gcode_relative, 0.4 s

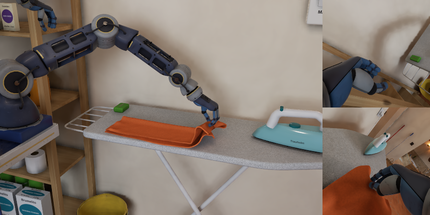R 547 -737 964, 8 -5 -100, 2 -100 6, 0, tips 14 38 102, 18 50 106, 2 46 104, -11 42 103. L 519 -54 1295, 17 -3 -99, -97 18 -17, 30, tips 13 -18 104, 18 -60 105, 3 -61 105, -11 -61 103. Camera -602 -962 1465, 88 32 -36, 35 -94 0

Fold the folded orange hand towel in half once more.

T1 G91 G1 X-0.2 Y55.2 Z59.1 A2.0 B-9.6 C2.4 S0.0
T2 G91 G1 X0.0 Y0.1 Z0.0 A0.0 B0.0 C0.0 S29.8
